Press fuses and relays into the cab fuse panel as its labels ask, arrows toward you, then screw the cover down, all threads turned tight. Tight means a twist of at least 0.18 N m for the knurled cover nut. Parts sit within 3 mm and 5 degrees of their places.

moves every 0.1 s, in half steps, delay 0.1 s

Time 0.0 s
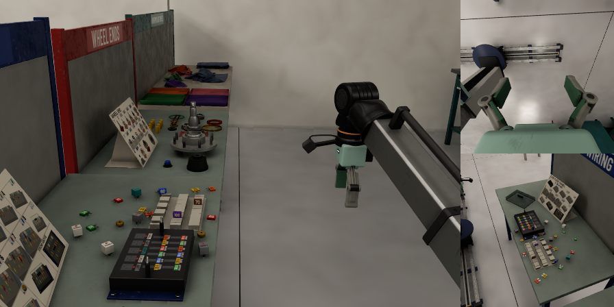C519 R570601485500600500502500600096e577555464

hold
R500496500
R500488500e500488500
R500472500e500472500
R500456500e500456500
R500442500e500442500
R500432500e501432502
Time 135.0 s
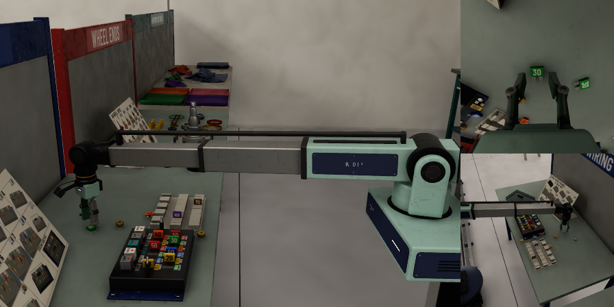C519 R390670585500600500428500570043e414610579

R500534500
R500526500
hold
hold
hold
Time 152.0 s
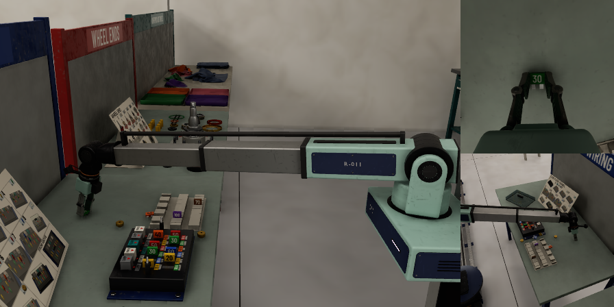C519 R377673612476597510539500592027e414616598

R500452500
R502466499
hold
R500494500
hold
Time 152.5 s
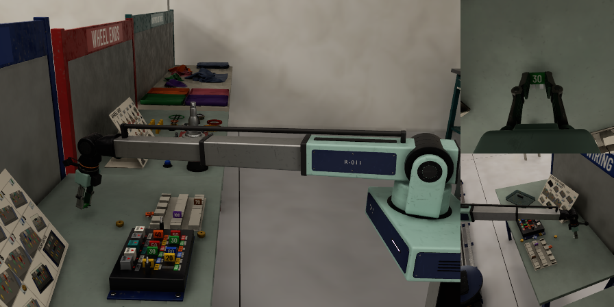C519 R377667612476597510539500592027e414610598

hold
hold
R505480496498522501500
R511462491494548500500
R519456484490582497500
R526464479488606496500
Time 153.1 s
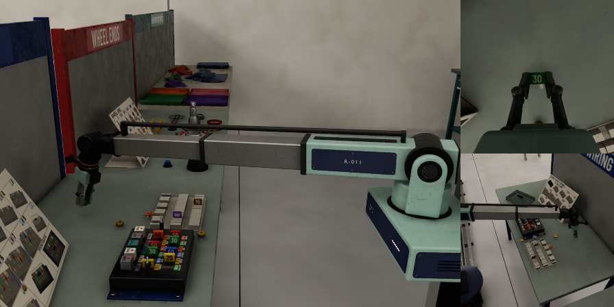C519 R378663611478597512552502585027e414607597

R530482477489620494500
R531494476493628494500
R531504475498632494500
R531516475502632495500
R530528477507628495500
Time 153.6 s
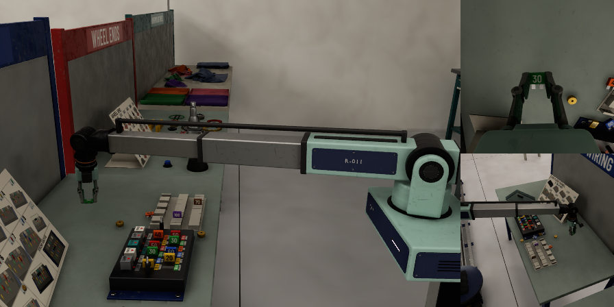C519 R384661606494598518598502520027e412603590

R528540480511618495500
R523550482511594495500
R515558485510568494500
R510552492507540495500
R505542496
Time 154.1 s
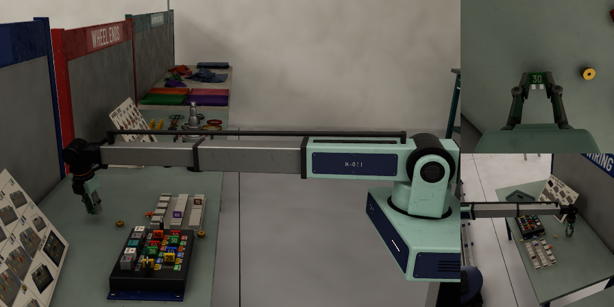C519 R388669603512597523589500454027e406611584

R502530499500508500500
R502522499
hold
R500506500
hold
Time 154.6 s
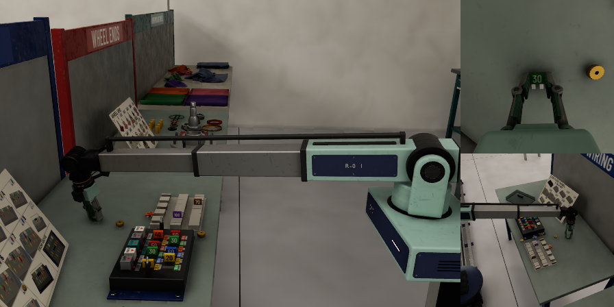C519 R389674602513597522586500449027e405617583

hold
R500500500500500500514
R500500500500500500511
hold
hold
R500490500
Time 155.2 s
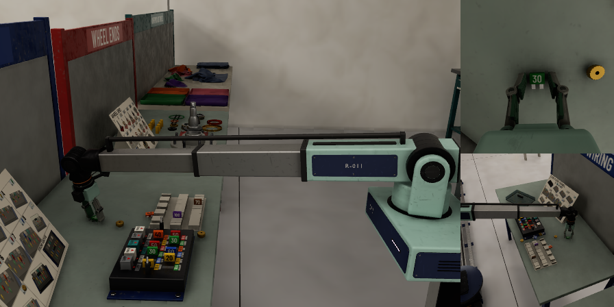C519 R389675602513597522586500449039e405617583

R500470500
R501452502481500508500
R503438503447498524500
R505444507412496543500
R506456508387494557500
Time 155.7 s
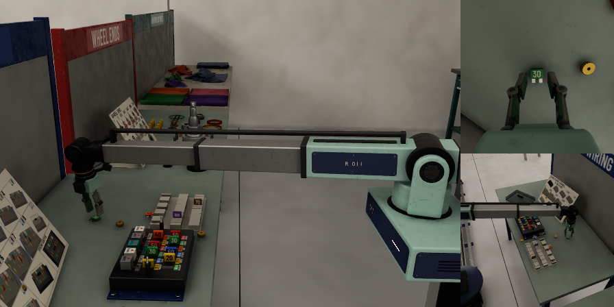C519 R389668602507599508586498449039e407611588

R506472508377498570504
R504486509376502577500
R503498514388508574500
R503512514411512562500
R503518512438510543500
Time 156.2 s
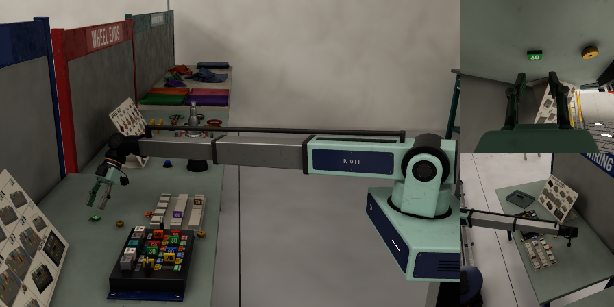C519 R390664604467570437587498452043e429618626

R503516507465508525500
hold
R501502502493502505500
hold
R500502500
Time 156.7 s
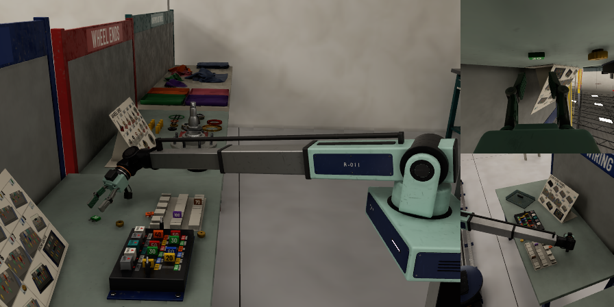C519 R390666605455550426585500448043e437633635

hold
hold
R500514500
R500526500
R500538500
R500540500
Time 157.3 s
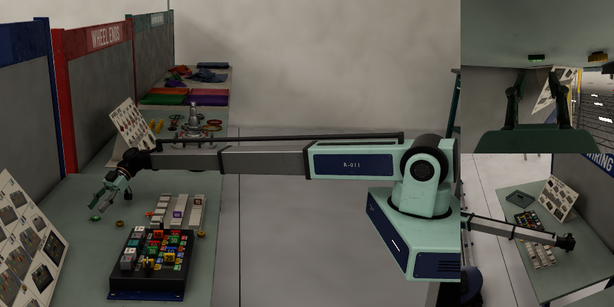C519 R390668605455550426585500448043e437635635

R500534500
R500524500
R500514500
R500508500
hold
